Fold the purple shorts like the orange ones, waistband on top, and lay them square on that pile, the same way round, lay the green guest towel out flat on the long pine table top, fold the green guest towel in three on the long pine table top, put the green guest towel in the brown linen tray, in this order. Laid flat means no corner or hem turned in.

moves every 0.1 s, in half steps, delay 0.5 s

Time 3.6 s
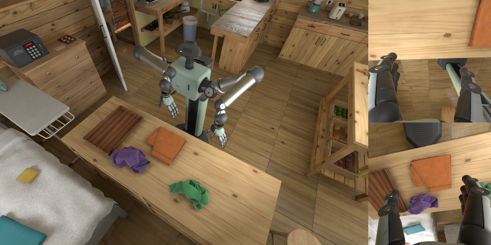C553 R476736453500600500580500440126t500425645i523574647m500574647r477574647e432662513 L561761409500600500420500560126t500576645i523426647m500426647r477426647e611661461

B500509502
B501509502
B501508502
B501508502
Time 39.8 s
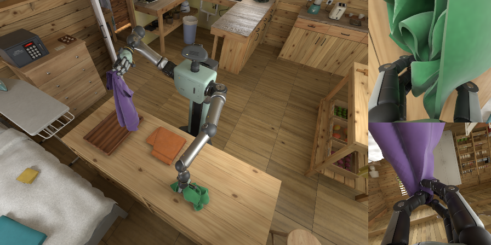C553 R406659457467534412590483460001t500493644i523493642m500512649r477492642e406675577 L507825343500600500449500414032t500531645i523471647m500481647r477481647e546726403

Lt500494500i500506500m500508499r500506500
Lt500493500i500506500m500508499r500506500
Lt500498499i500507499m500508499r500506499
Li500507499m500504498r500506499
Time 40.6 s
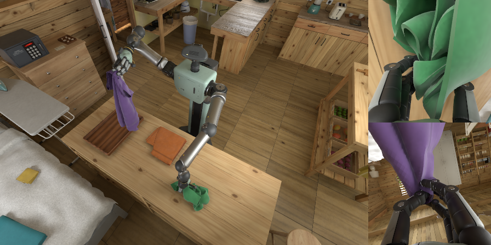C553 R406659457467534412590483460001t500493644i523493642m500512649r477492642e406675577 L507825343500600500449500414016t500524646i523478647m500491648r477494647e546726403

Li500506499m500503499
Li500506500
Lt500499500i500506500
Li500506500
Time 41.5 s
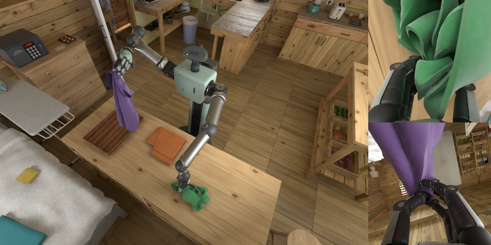C553 R406659457467534412590483460001t500493644i523493642m500512649r477492642e406675577 L507825343500600500449500414017t500526645i523487648m500492648r477499646e546726403

Lt500486495i500508496m500509496r500506497
Lt500478492i500512494m500513494r500510495
Lt500476491i500513494m500514494r500510495
hold
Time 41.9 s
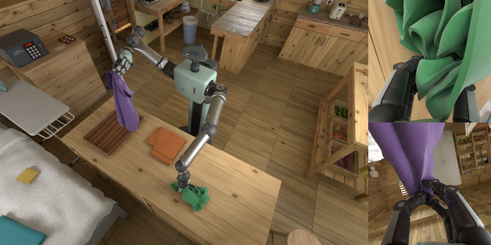C553 R406659457467534412590483460001t500493644i523493642m500512649r477492642e406675577 L507824343500600500449500414017t500527646i523491648m500492648r477499646e546726403

hold
hold
Lr500508496
hold
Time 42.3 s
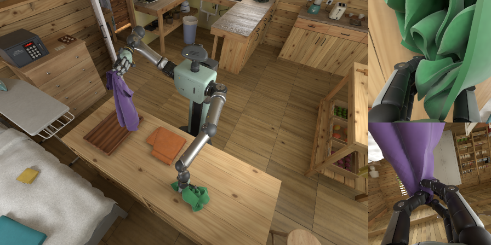C553 R406659457467534412590483460001t500493644i523493642m500512649r477492642e406675577 L507825343500600500449500414012t500523644i523494647m500493647r477502645e545726403

L501498502
L492492502499500503500
L479484500496500505500
L463474500493500508500
L452468499491500509500
L446470502491500509500
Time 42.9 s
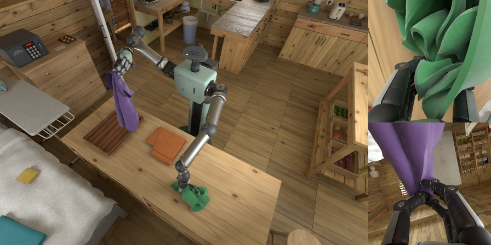C553 R406659457467534412590483460001t500493644i523493642m500512649r477492642e406675577 L507825343500600500449500414011t500522644i523495646m500493647r477504644e546726403

L440474508491500512500
L443484513491500512500
L442490519492500511500
L441492521494502510500
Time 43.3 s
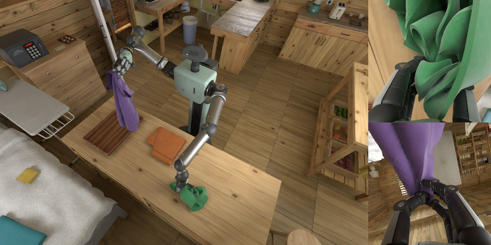C553 R406659457467534412590483460001t500493644i523493642m500512649r477492642e406675577 L502822343497600498449496414010t500521644i523495646m500493647r477504644e545724403

L443492525494502510500
L443492529493500508500
L442492532493500508500
L445492533494500510500
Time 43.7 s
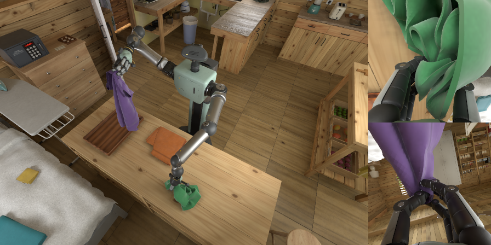C553 R406659457467534412590483460001t500493644i523493642m500512649r477492642e406675577 L489817344489599491450487414010t500522644i523496646m500494647r477504644e545721403

L447494532494500510500
L449496533495500507500
L447498536495500507500
L444496536495500507500
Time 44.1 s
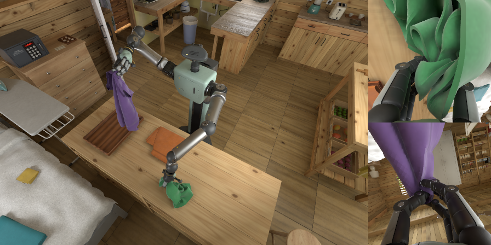C553 R406659457467534412590483460001t500493644i523493642m500512649r477492642e406675577 L476816349483598487450480415010t500522644i523496646m500494647r477505644e543721404

L444494536494500510500
L446496535494500510500
L448498534495500507500
L447498536496502509500
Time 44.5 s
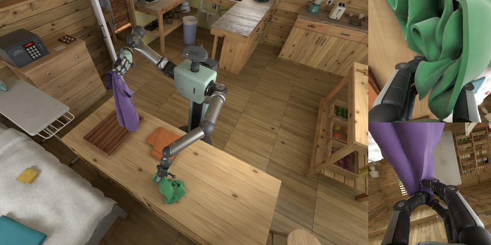C553 R406659457467534412590483460001t500493644i523493642m500512649r477492642e406675577 L463815355477596484452474416010t500522644i523496646m500494647r477505644e541721405

L449498535496502509500
L448498534496500509500
L446498535496500509500
L446500535498500508500
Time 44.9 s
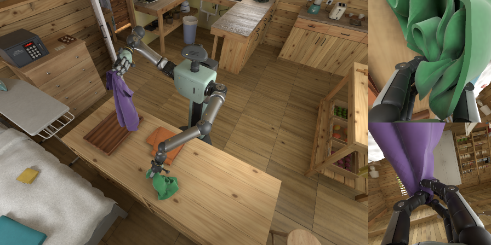C553 R406659457467534412590483460001t500493644i523493642m500512649r477492642e406675577 L451814363471594480454469417010t500522644i523496646m500494646r477505644e537722406

L445500537498500508500
L445498537496500509500
L449496535496500509500
L449500535498500508500
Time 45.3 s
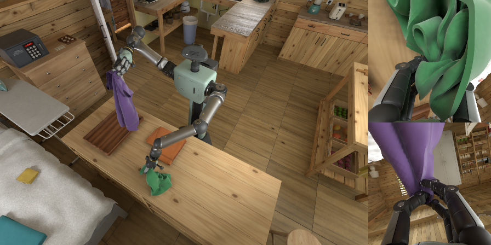C553 R406659457467534412590483460001t500493644i523493642m500512649r477492642e406675577 L438815370466591478455464418009t500521644i523496646m500494646r477505644e531724409

L449502535498500508500
L457502530497500506500
L470500521497500506500
L486498512r500506497
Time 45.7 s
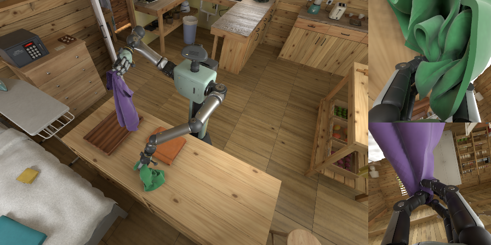C553 R406659457467534412590483460001t500493644i523493642m500512649r477492642e406675577 L426815378461589477457460419009t500521644i523497646m500494646r477505644e523727414

hold
hold
hold
hold
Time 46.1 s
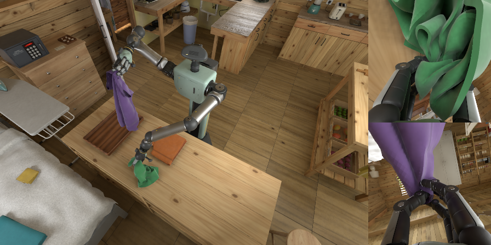C553 R406659457467534412590483460001t500493644i523493642m500512649r477492642e406675577 L415815385456587475459457420009t500521644i523497646m500494646r477505644e516730419

hold
hold
hold
L504496500
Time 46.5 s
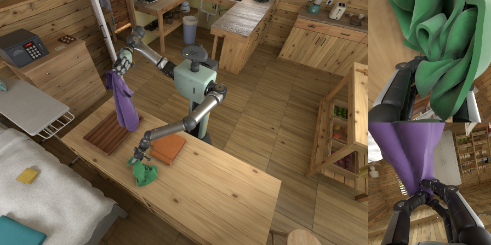C553 R406659457467534412590483460001t500493644i523493642m500512649r477492642e406675577 L412816386455586475460456420009t500521644i523497646m500494646r477505644e515730420

hold
hold
hold
hold
L503498501500500500500
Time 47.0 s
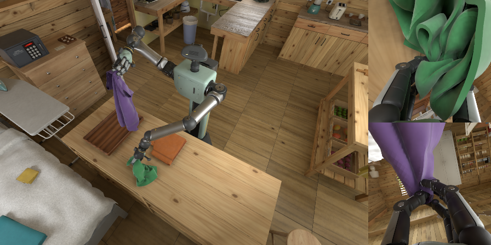C553 R406659457467534412590483460001t500493644i523493642m500512649r477492642e406675577 L412816387455586475460456420009t500521644i523497646m500494646r477505644e515730420

Lt500487495i500502499m500505498r500497500
Lt500507501i500479503m500483502r500473505
Lt500526502i500464503m500468502r500451504
Lt500531500i500459500m500463500
Lt500531499i500468498m500467498r500466499
Lt500516498i500481497m500479497r500481497
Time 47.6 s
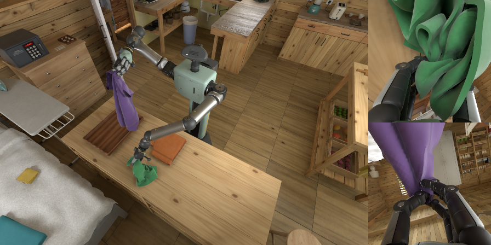C553 R406659457467534412590483460001t500493644i523493642m500512649r477492642e406675577 L412815386455586475460456420009t500521644i523497646m500494646r477505644e515730420

Lt500507500i500491499m500490499
Lt500501500r500495499
Li500499500
hold
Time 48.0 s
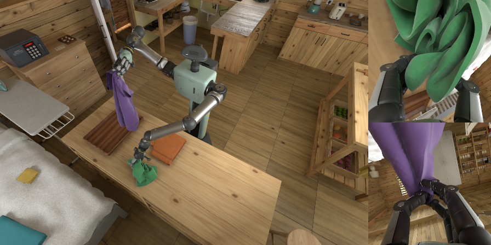C553 R406659457467534412590483460001t500493644i523493642m500512649r477492642e406675577 L412815386455586475460456420060t500542646i523462648m500464649r477463649e515730420

hold
hold
hold
hold
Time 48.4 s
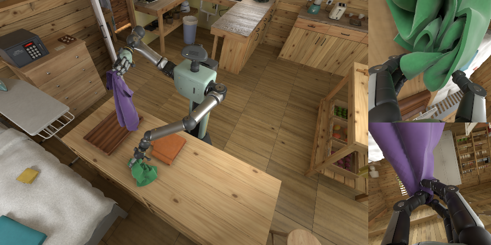C553 R406659457467534412590483460001t500493644i523493642m500512649r477492642e406675577 L412815386455586475460456420086t500553645i523449647m500449647r477450647e515730420

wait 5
L514480504501502502500
L525460504502502503500
L539438504504500507500
Re500500496 L546426509505502509500e565454457
L551418513505502509500
L549420518505504509500
L548420517509504511500
L546424513512504514500
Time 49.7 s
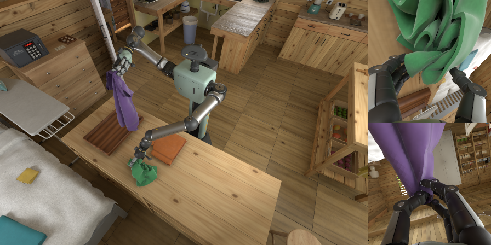C553 R406659457467534412590483460001t500493644i523493642m500512649r477492642e406675577 L415812387454585476460456420085t500552645i523449647m500449647r477449647e519727417

L549424514516506516500
L551424518520508519500
L551422518521510521500
L552420519522510522500
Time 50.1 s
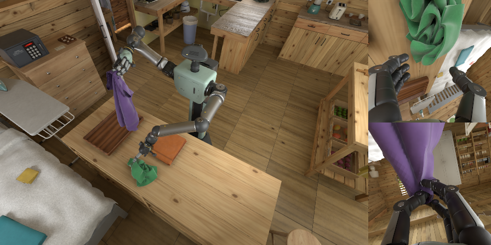C553 R406659457467534412590483460001t500493644i523493642m500512649r477492642e406675577 L424795389448583479461455419085t500552645i523449647m500449647r477449647e535718407

L552420519522510522500e588498494
L550422520521510521500
L548422521521508521500
L548428524520508523500
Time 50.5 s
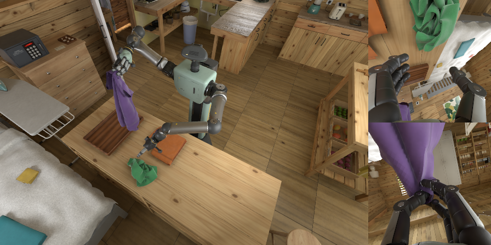C553 R406659457467534412590483460001t500493644i523493642m500512649r477492642e406675577 L434779393438578490463460416085t500552645i523449647m500449647r477449647e554714401

L548432524520510523500
L549430526521510521500
L548430528521508521500
L546430529522508522500
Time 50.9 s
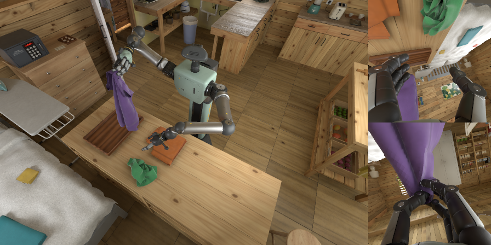C553 R406659457467534412590483460001t500493644i523493642m500512649r477492642e407675577 L445762397426567506463467413085t500552645i523449647m500449647r477449647e573713400

L544430530520510523500e555510517
L544430530519510522500
L550428532521510521500
L550430532521508521500
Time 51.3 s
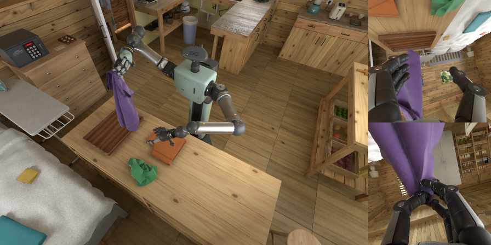C553 R406659457467534412590483460001t500493644i523493642m500512649r477492642e407675577 L455746402417553520463474411085t500552645i523449647m500449647r477449647e589716401

L548430533519508522500
L544430535519510522500
L535442531517508518500
L526460522511506512500
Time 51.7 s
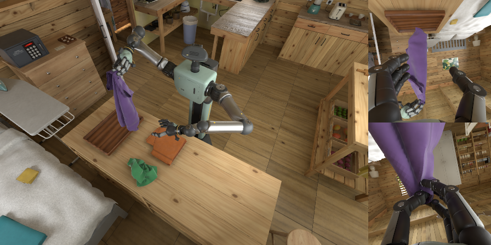C553 R406659457467534412590483460001t500493644i523493642m500512649r477492642e407675577 L464730409412535531461482410085t500552645i523449647m500449647r477449647e603719405

L514480513
L505494504502502503500
hold
hold
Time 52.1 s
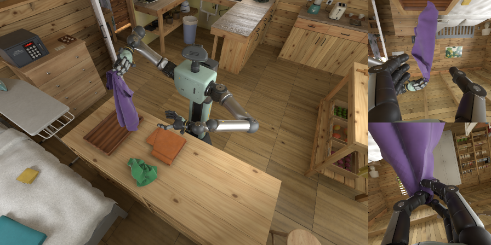C553 R406659457467534412590483460001t500493644i523493642m500512649r477492642e407675577 L474715416410516541458489410085t500552645i523449647m500449647r477449647e613722410

L502498503
hold
hold
L500498504
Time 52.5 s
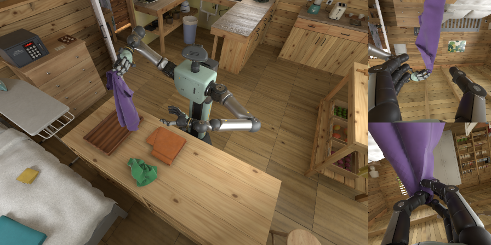C553 R406659457467534412590483460001t500493644i523493642m500512649r477492642e407675577 L478710418410509544456491411085t500552645i523449647m500449647r477449647e616722412

hold
hold
hold
hold
hold
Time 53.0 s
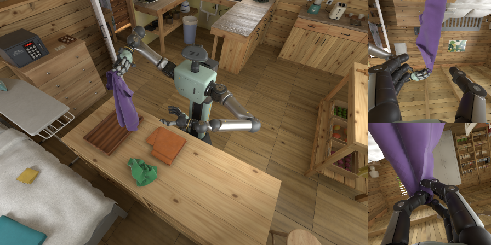C553 R406659457467534412590483460001t500493644i523493642m500512649r477492642e407675577 L478710418411508544456491411085t500552645i523449647m500449647r477449647e616723412

hold
hold
L487492501502502499500t500498500i500502500m500501500r500501500
L470486499505506497500t500494500i500505500m500504500r500505500
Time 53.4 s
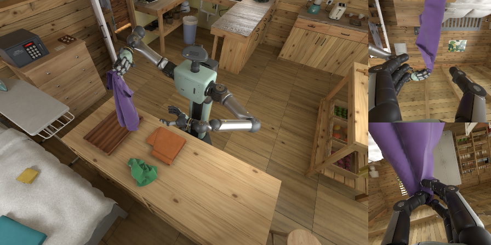C553 R406659457467534412590483460001t500493644i523493642m500512649r477492642e407675577 L478710419411508544456491411085t500552645i523449647m500449647r477449647e616723412

L450478496507512496500t500491500i500509500m500508500r500508500
L436472496510514497500t500489500i500511500m500510500r500511500
L429470500511516496500t500501500i500501500m500500499r500501500e410482465
L430470507511516496500t500494500i500503500m500503500r500503500
L432470513510516494500t500504500i500502500r500502500
L430472518513518495500t500499500i500504500m500505500r500505500
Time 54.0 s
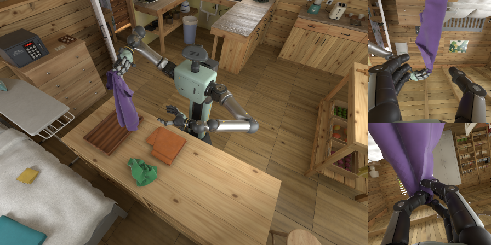C553 R406659457467534412590484459001t500493644i523493642m500512649r477492642e407675577 L473708418412508547452494412081t500549645i523452647m500451647r477452647e612722409

L431476520513518495500t500497500m500505500
L430480523513518495500t500494500i500502500m500502500r500502500
L434482530513520495500t500485498i500506499m500506499r500506499
L438484537513520495500t500499500i500501500m500502500r500501500
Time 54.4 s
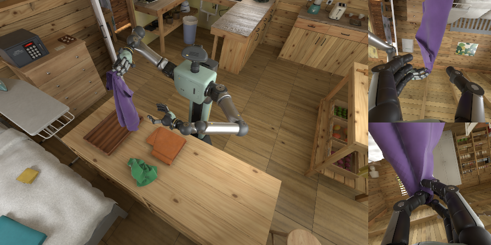C553 R406659457467534412590483460001t500493644i523493642m500512649r477492642e407675576 L458702419419507558442503419070t500544645i523458647m500456647r477457647e594719402

L442490544513518495500t500501500m500501500
L445496549511514496500t500504500
L447498552t500502500
L451498557502502499500
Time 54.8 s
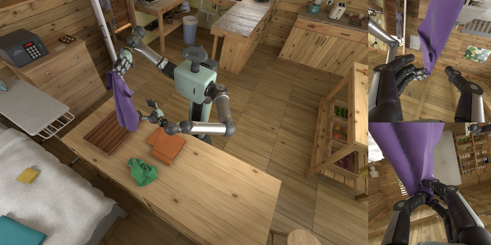C553 R406659457467534412590483459001t500493644i523493642m500512649r477492642e407675577 L443697423429504570431513429063t500541645i523461647m500460647r477461647e572717399

L457498558
L460498559
L470498549
L481498536
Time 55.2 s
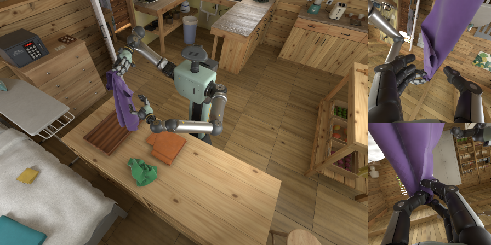C553 R406659457467534412590483459001t500493644i523493642m500512649r477492642e407675577 L429695433438500579423522440059t500539645i523462647m500462647r477463647e554717401

L495498519
hold
L504496500
hold
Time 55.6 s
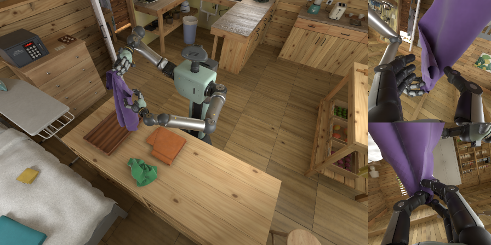C553 R406659457467534412590483460001t500493644i523493642m500512649r477492642e407675577 L419695446439500579423522440060t500540645i523462647m500462647r477462647e543717404

L504498503
hold
hold
hold
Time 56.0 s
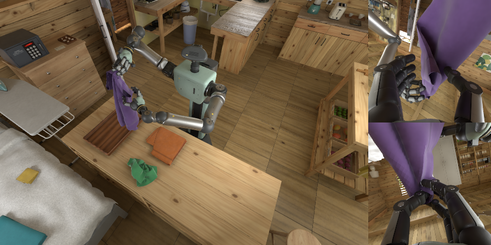C553 R406659457467534412590483460001t500493644i523493642m500512649r477492642e407675577 L417695449438500579423522440060t500540645i523462647m500462647r477462647e541717405

hold
hold
hold
hold
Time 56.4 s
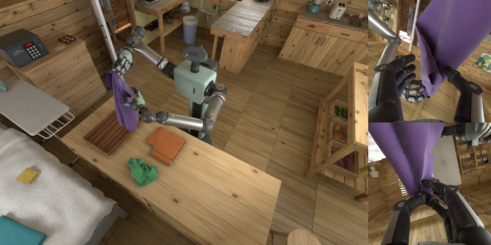C553 R406659457467534412590483460001t500493644i523493642m500512649r477492642e407675577 L417695449438500579423522440060t500540645i523462647m500462647r477462647e540717405

hold
hold
hold
hold
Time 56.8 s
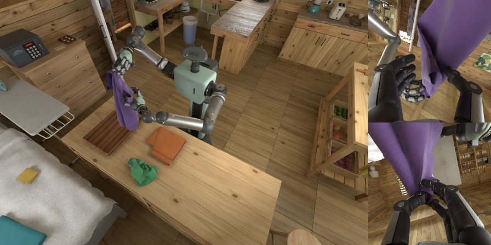C553 R406659457467534412590483460001t500493644i523493642m500512649r477492642e407675577 L417695449438500579423522440060t500540645i523462647m500462647r477462647e541717405

hold
hold
hold
hold
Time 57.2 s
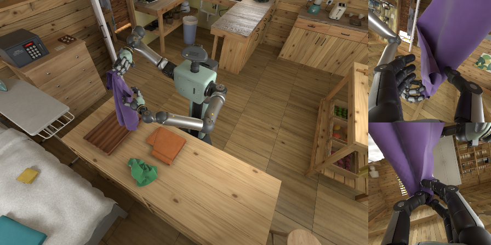C553 R406659457467534412590483460001t500493644i523493642m500512649r477492642e407675577 L417695449438500579423522440060t500540645i523462647m500462647r477462647e541717405

hold
hold
hold
hold
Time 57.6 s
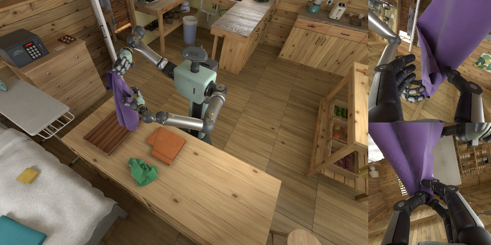C553 R406659457467534412590483460001t500493644i523493642m500512649r477492642e407675577 L417695449438500579423522440060t500540645i523462647m500462647r477462647e541717405

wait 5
Lt500497500i500503500m500503500r500503500
Lt500495500i500505500m500505500r500505500
hold
Lt500495500i500505500m500505500r500505500
Lt500495500i500505500m500505500r500505500
Lt500495500i500505500m500505500r500505500
Lt500495500i500505500m500505500r500506500
Lt500495500i500505500m500505500r500506500
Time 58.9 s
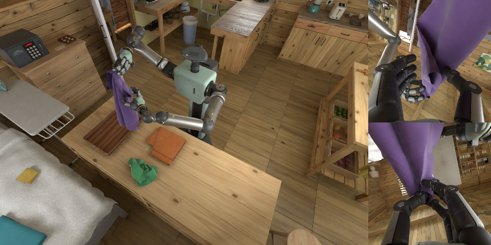C553 R406659457467534412590483460001t500493644i523493642m500512649r477492642e407675577 L417695449438500579423522440054t500537645i523465647m500465647r477465647e541717405

Lt500495500i500505500m500505500r500506500
Lt500495500i500505500m500505500r500506500
Lt500495500i500505500m500505500r500506500
Lt500495500i500505500m500505500r500506500
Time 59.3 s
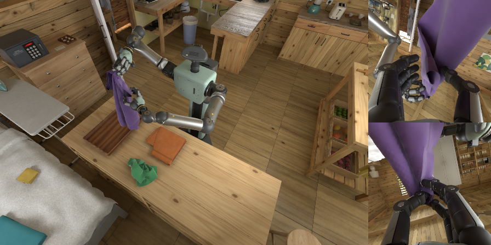C553 R406659457467534412590483460001t500493644i523493642m500512649r477492642e407675577 L417695449438500579423522440044t500532645i523470647m500470647r477471647e541717405

Lt500495500i500505500m500505500r500506500
Lt500495500i500505500m500505500r500506500
Lt500495500i500505500m500505500r500506500
Lt500495500i500505500m500505500r500506500
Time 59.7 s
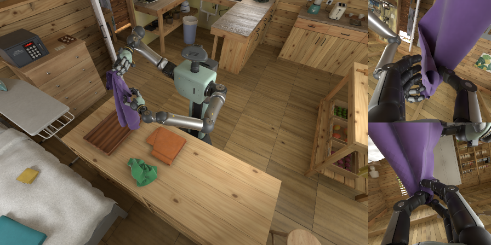C553 R406659457467534412590483460001t500493644i523493642m500512649r477492642e407675577 L417695449438500579423522440034t500527645i523476647m500476647r477477647e541717405

Lt500495500i500505500m500505500r500506500
Lt500495500i500505500m500505500r500506500
Lt500495500i500505500m500505500r500506500
Lt500495500i500505500m500505500r500506500
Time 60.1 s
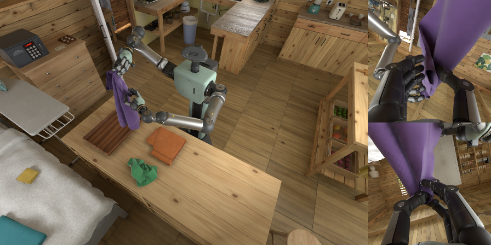C553 R406659457467534412590483460001t500493644i523493642m500512649r477492642e407675577 L417695449438500579423522440023t500522645i523481647m500481647r477484647e541717405

Lt500495500i500505500m500506500r500506500
Lt500495500i500505500m500506500r500506499
Lt500495500i500506500m500506500r500505499
L506498499t500495500i500506500m500506500
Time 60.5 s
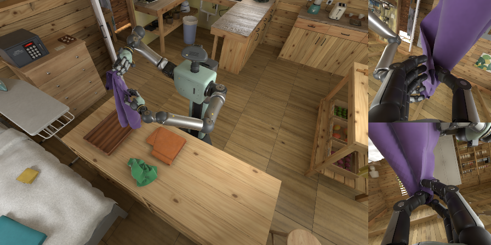C553 R406659457467534412590483460001t500493644i523493642m500512649r477492642e407675577 L417695449438500579423522440013t500517645i523487647m500487647r477491647e541717405

Lt500494500i500506500m500507499
Lt500493499i500505499
Lt500490496i500504498m500508497r500504499
Lt500482491i500508496m500514494r500509496
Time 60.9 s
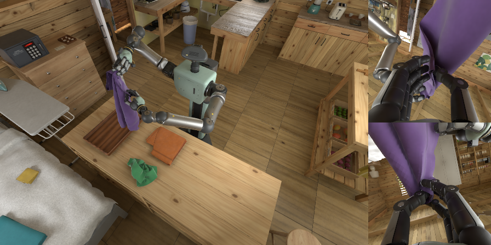C553 R406659457467534412590483460001t500493644i523493642m500512649r477492642e407675577 L417695449438500579423522440002t500512645i523492647m500492647r477497647e541717405

Lt500475485i500511494m500518491r500512494
Lt500476486
hold
hold
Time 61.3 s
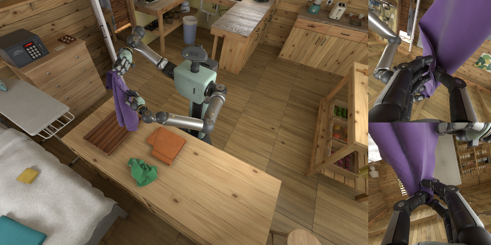C553 R406659457467534412590483460001t500493644i523493642m500512649r477492642e407675577 L418695449438500579423522440001t500512647i523498647m500492649r477499647e541717405

Li500501500
Lt500480489
hold
hold
